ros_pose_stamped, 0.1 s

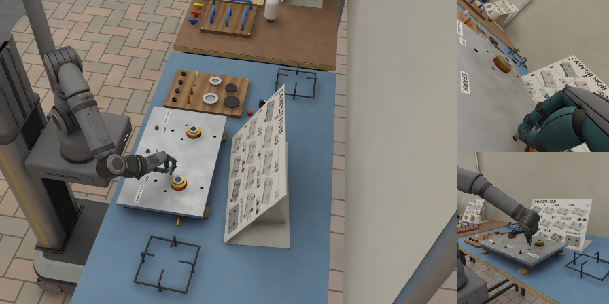R 402 -125 71, 28 24 -93, 66 66 37, 0, tips 14 36 103, 19 40 104, 5 52 107. Base. Camera 713 -1008 1229, -9 65 -76, 98 17 3
pose: {position: {x: 0.4023, y: -0.1247, z: 0.0709}, orientation: {x: 0.379, y: 0.906, z: 0.167, w: 0.087}}
gripper: {position: 0.0000}
thumb: {thumb_x: 0.0138, thumb_y: 0.0364, thumb_z: 0.1027}
index: {index_x: 0.0194, index_y: 0.0403, index_z: 0.1039}
middle: {middle_x: 0.0052, middle_y: 0.0521, middle_z: 0.1071}
base: {forward: 0.0000, left: 0.0000, turn_left: 0.000}

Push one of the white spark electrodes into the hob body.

pose: {position: {x: 0.4017, y: -0.1245, z: 0.0698}, orientation: {x: 0.379, y: 0.906, z: 0.166, w: 0.086}}
thumb: {thumb_x: 0.0138, thumb_y: 0.0404, thumb_z: 0.1018}
index: {index_x: 0.0193, index_y: 0.0422, index_z: 0.1048}
middle: {middle_x: 0.0052, middle_y: 0.0417, middle_z: 0.1030}
